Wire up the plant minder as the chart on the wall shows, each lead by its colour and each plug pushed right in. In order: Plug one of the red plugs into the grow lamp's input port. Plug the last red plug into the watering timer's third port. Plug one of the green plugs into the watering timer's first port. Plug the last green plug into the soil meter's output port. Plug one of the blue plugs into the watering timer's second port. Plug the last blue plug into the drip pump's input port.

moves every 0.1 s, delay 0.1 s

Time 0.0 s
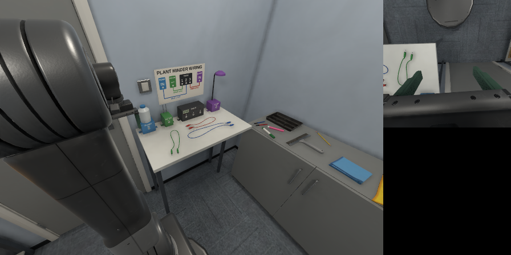C536 R431585362500600500417500444110e467507279 E465537

hold
R495493497502500501500
R488483493504500503500
R480474487507499505500
R473469483509498506500
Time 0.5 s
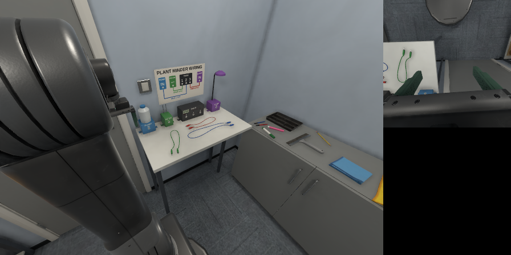C536 R427579359496600506418500443110e470506274 E465537

R472469482509498506500
R476474485508499506500
R485484491505500504500
R494493496
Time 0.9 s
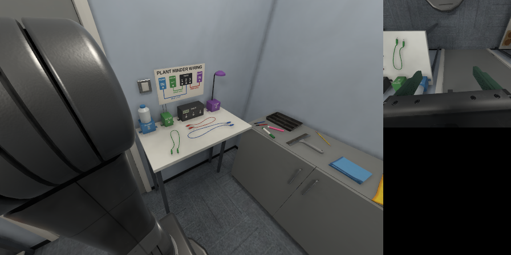C536 R417568354489598517419501442110e476507269 E465537

hold
hold
hold
B500498500
B500492500
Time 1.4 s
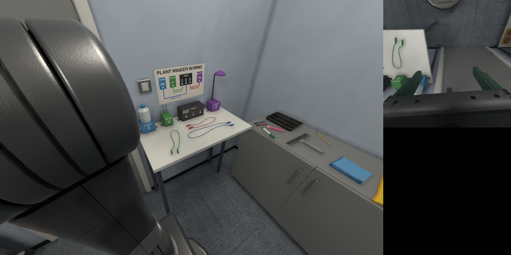C536 R416568353489598517418500442110e477507268 E465537

B500483500
B500475500
B499467500
B499460501
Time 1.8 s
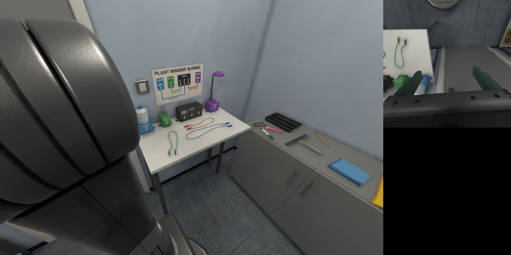C536 R417568353489598517418501442110e479507269 E465537

B499453501
B499447500
B499441500
B499437501
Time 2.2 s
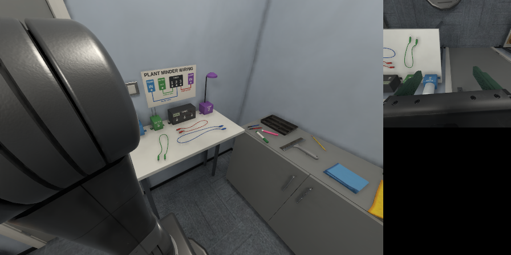C536 R417568353489598517418501442110e480507270 E465537

B499433501
B499430500
B499428500
B499428501
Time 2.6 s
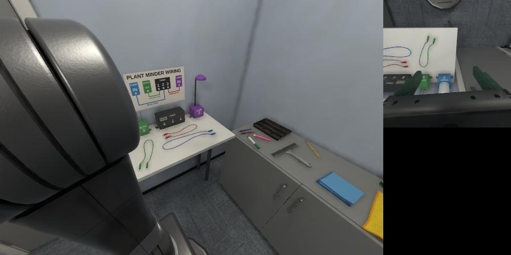C536 R417568353489598517418501442110e480507270 E465537

B499428501
B499429500
B499431500
B499434501
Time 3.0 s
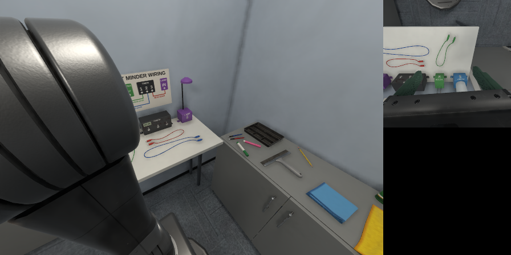C536 R416568353488598517418500442110e480507270 E465537

B499438501
B499444500
B499449500
B500455501
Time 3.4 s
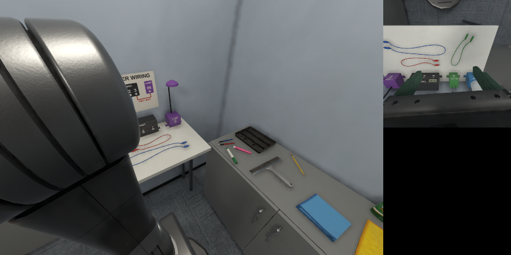C536 R416568353488598517419500442110e478507269 E465537

B500462501
B500470500
B499478500
B500487500
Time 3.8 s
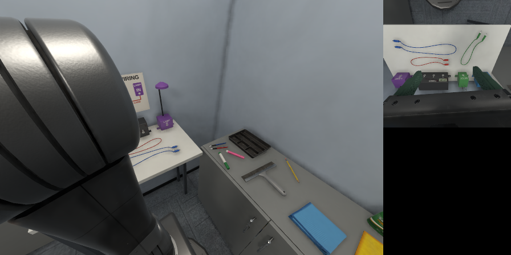C536 R416568353488598517419500442110e477507268 E465537

hold
hold
hold
hold
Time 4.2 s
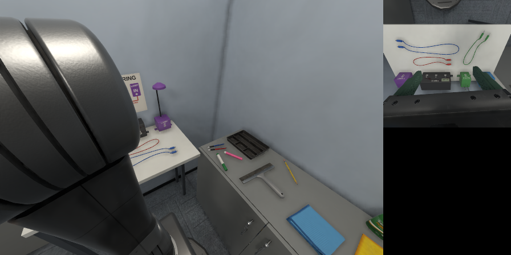C536 R416568353489598517419500442110e477507268 E465537

hold
E509501
E533504
E566507
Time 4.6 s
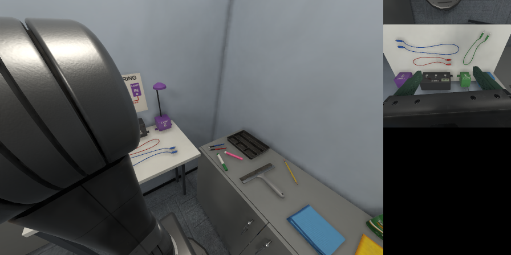C537 R419568355489598517417500444110e477507269 E466537

E596511
E611512
E605512
E580509
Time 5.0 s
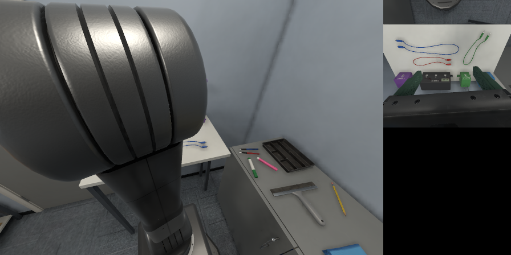C539 R473567377496598520402500479110e495506275 E489539

hold
hold
hold
hold
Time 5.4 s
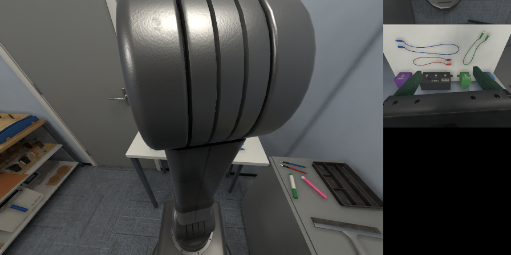C540 R505566380500598520400500500110e505505276 E501541

hold
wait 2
R501509508501493500460
R502520517502485500460
R502531526502478501460
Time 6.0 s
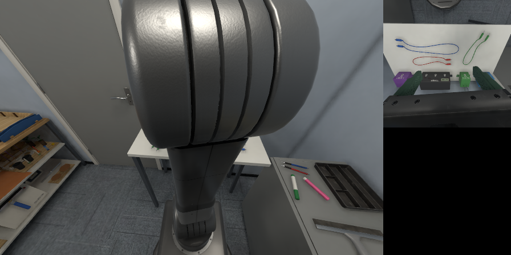C540 R506569383499598521400501493110e504505280 E501541

R503537531502474501500
R503542534503471501460
R503544534504470501460
R504544534504471502460
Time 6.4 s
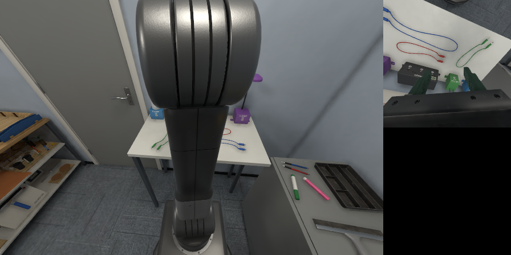C540 R507585396489597522410500455070e503505296 E501541

R504544533503471502460
R504543532502471502475
R504542531502472502500
R505543529502473502500
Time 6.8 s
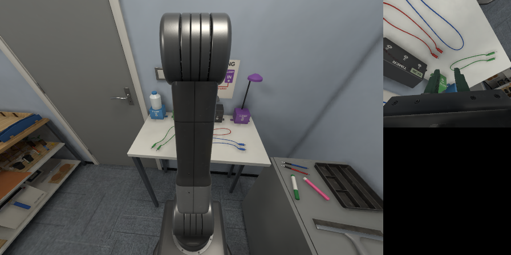C540 R509604410477596518437499422030e505510320 E501541

R504544528502473503500
R503544529502474503500
R502543529502477502500
R502539524501481502500
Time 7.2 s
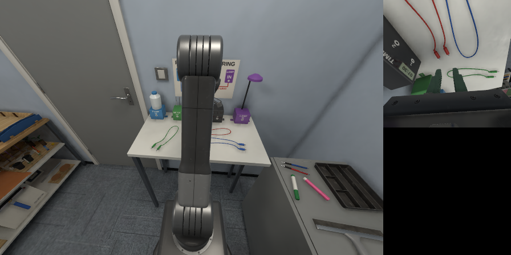C541 R510623423468594509472499404024e508522343 E501541

R502533517501484502500
R501525512501489501500
R500518507501493500500
R500509503
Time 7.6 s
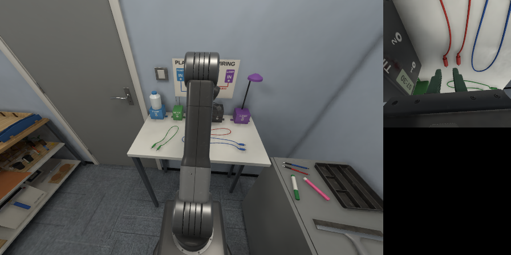C541 R511637430464593502492499400024e510530355 E501541

R500503500
hold
hold
hold
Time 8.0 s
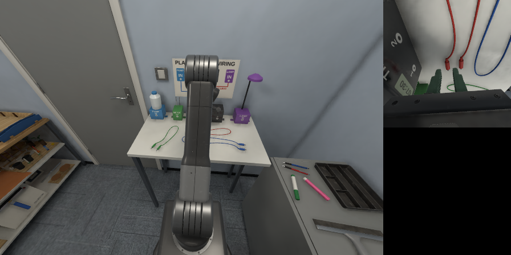C541 R511639431464593502494500400024e510531355 E501541

hold
hold
R500498499
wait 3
R493509499500499501500
R486518500500498501500
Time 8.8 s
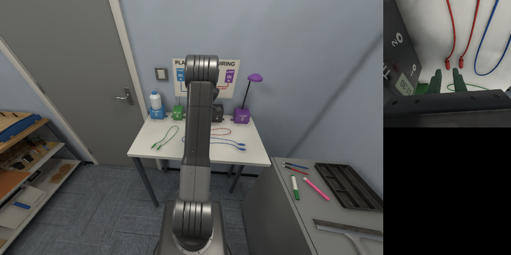C541 R511639431464593502494500400024e510531356 E501541

R484523501
R488522500500499500500
R493518499
R497513499
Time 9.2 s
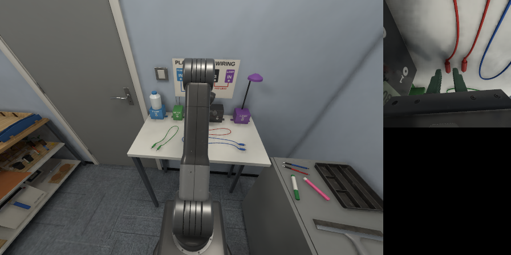C541 R505648431464593501496500400024e508535360 E501541

R499506499
hold
hold
R500499499500500500476
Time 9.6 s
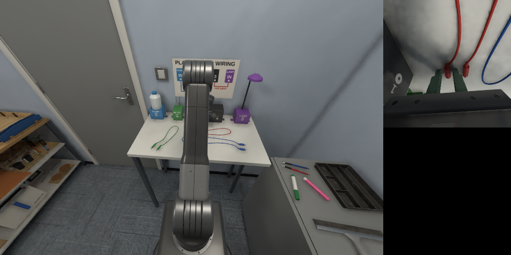C541 R505651431464593501496500400024e507536361 E501541

hold
hold
hold
hold
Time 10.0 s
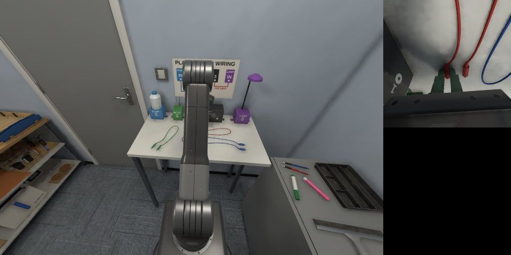C541 R505651431464593501496500400012e507536361 E501541

hold
R503489498500505500500
R508479497500511500500
R521474496501520500500
R534478496500526500500
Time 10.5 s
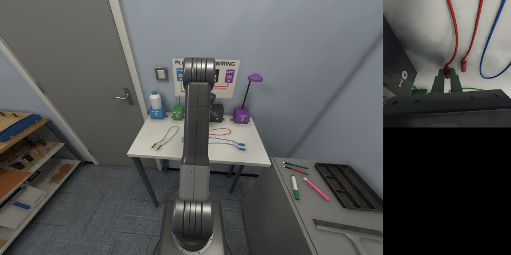C541 R509644430464593507480500402012e509531356 E501541

R546485495500530500500
R554492493500531500500
R559495493500531500500
R561497494500529499500
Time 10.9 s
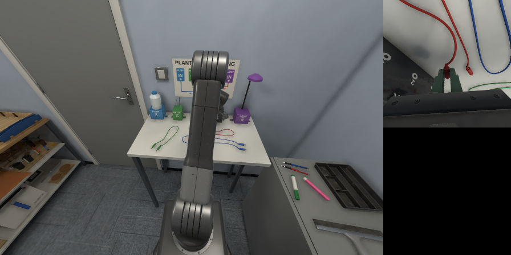C541 R531640428470593522439499421012e518526349 E501541

R561498495500528499500
R560499494500528499500
R559499493500527500500
R558499492500526500500
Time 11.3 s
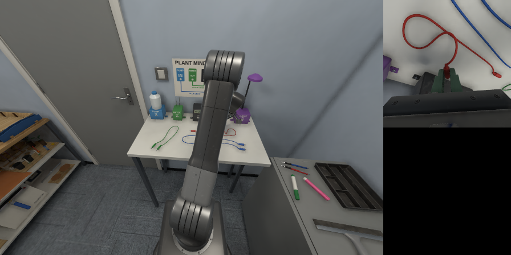C541 R557639426482593532412499452012e527527346 E501541

R558499492500526499500
R558501493500527499500
R555503497500527499500
R549505502500525499500
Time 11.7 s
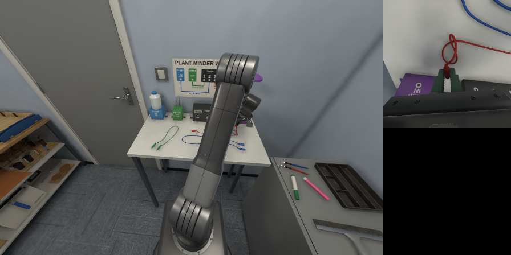C541 R582640423495593536401499489012e536529346 E501541

R535505513500518499500
R521505522500511499500
R509504524500505499500
R502502518501502500500
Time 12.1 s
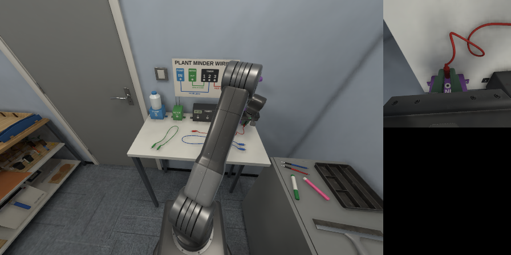C541 R593643431503593536400500508012e540536352 E501541

R500499509
hold
hold
hold
hold
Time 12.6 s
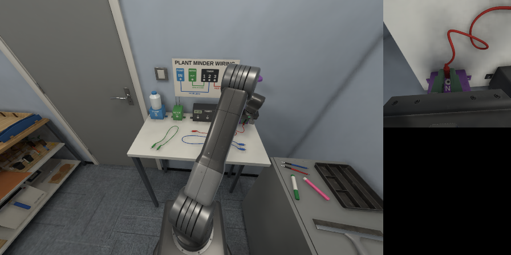C541 R593643434503593536400500509012e540537353 E501541

hold
R498499499
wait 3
R499498501
R500497503
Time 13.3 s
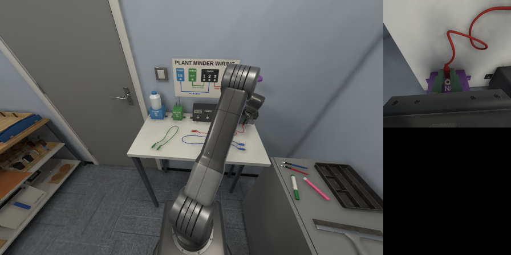C541 R593643434503593537400500509012e540537353 E501541

R500497504
R499498504
R499498504500500499500
R499499505
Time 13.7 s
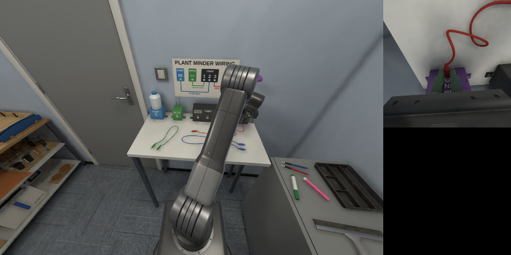C541 R593642436503593536400500509012e540538354 E501541

R499499505
R499500504
R499498505
R499498506
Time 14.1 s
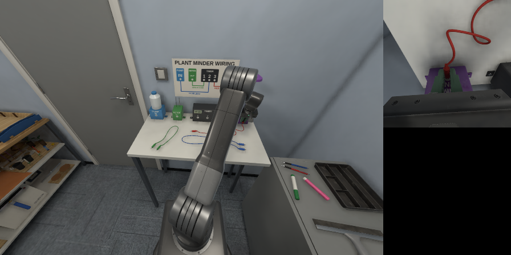C540 R593642438504593536400500509012e540539356 E501541

R499498507501500500500
R499498508
R499498509
R499498509
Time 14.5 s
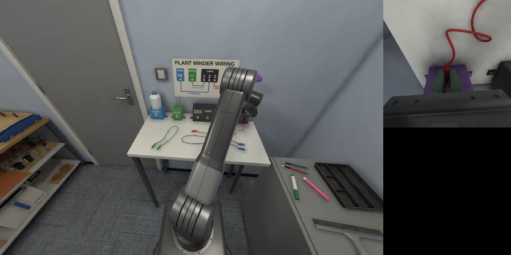C540 R593642439503594535400500509012e540540357 E501541

R499498510
R499499500501500500500
R498499500
hold
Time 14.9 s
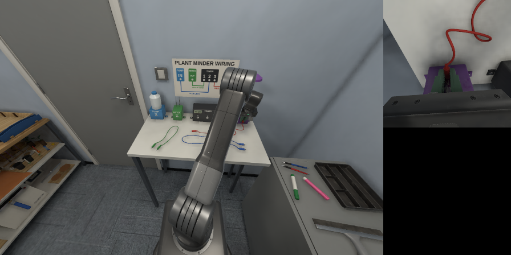C540 R594642439504594535400500510012e540540357 E501541

hold
hold
hold
R499499499500500500500
hold
hold
hold
R499499499
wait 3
R499499499500500500515
R499499499500500500512
hold
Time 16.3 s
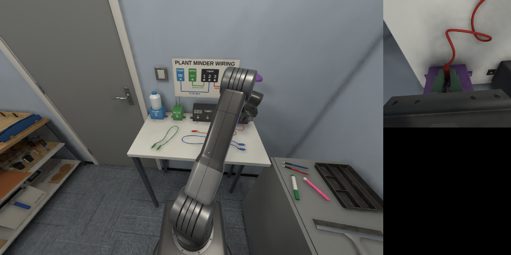C541 R594642439504594535400500510012e540540356 E501541

hold
hold
hold
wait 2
R495487491502495500500
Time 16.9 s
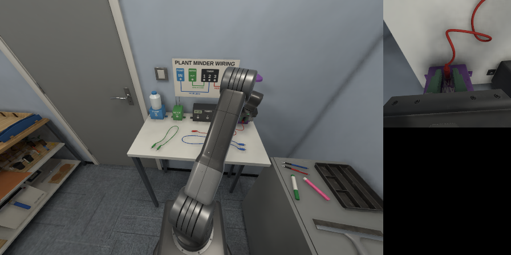C541 R594642439504594535400500510024e540540356 E501541

R488477482502489500500
R475474477501481500500
R463481478500473500500
R457487481500469499500
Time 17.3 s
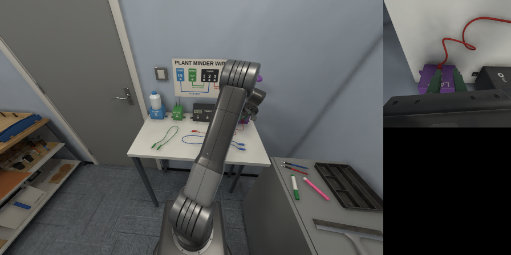C541 R584634431494593536401500483024e536531348 E501541

R453491484500467500500
R449494487500467500500
R446495488500467500500
R444496490500467500500
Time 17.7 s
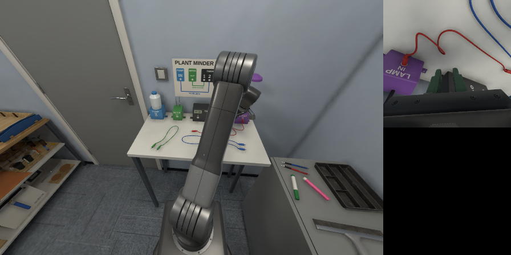C541 R563631425479593530421501439024e529526344 E501541

R444496493500467500500
R443498494500467500500
R442500494500468500500
R441504495500469500500
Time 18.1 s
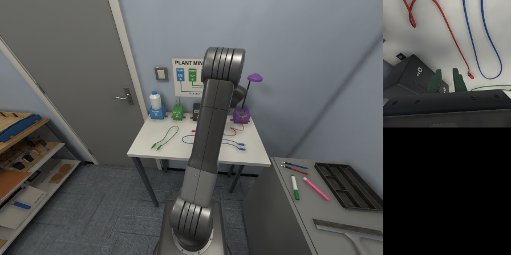C541 R539630423468593517458502409024e521524344 E501541

R440507497500470500500
R446510498499475501500
R456510498500481501500
R468511499500487500500
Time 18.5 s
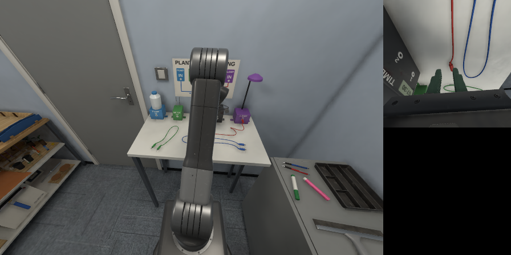C541 R517634422464593503494501400024e512525348 E501541

R477510499500493500500
R488506499500497500500
hold
R500499499
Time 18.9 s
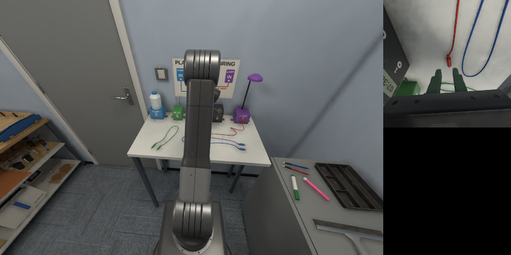C541 R511637422464593501502501400024e510526350 E501541

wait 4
R501500500
hold
hold
hold
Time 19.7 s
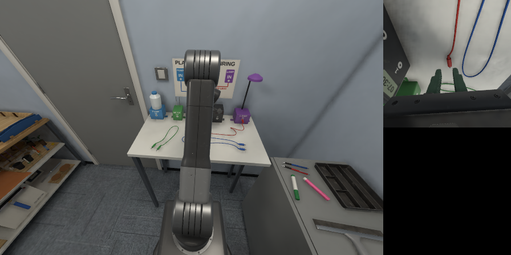C541 R511637422464593501501501400024e510526350 E501541

R496509497500498500500
R491520496499497500500
R490525497499497500500
R491524497500497500500
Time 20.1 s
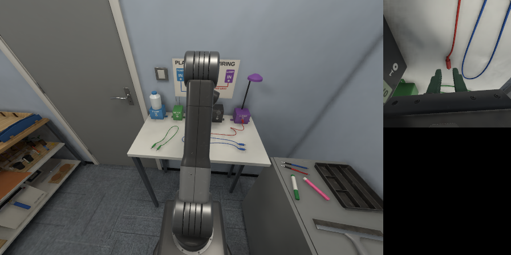C541 R509643422464593499504500400024e509529354 E501541

R495519497
R498514498
R500507499500500500500
hold
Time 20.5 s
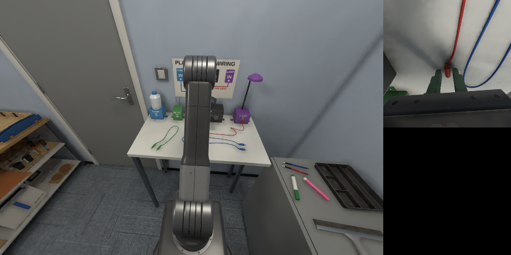C541 R507651421464593498506501400024e508532357 E501541

hold
hold
R500500499500500500476
hold
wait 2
